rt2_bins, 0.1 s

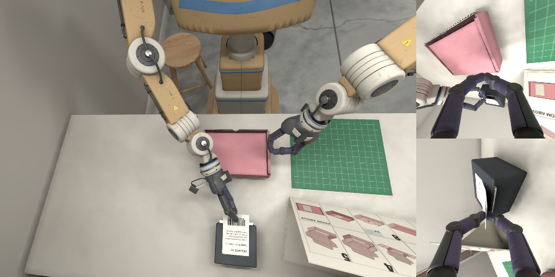R 661 -1 897, 80 45 -41, -45 0 -89, 0, tips 0 -7 145, 0 6 146. L 470 111 944, 23 -42 -88, 34 88 -33, 0, tips 0 3 145, 0 -7 146. Base. Camera 659 20 1573, -33 -16 -93, -8 99 -15

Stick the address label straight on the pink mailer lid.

0 128 128 130 128 128 128 255 128 128 128 128 128 128 128 128 128 128 128 128 255 128 128 128 128 128 128 128 128 128
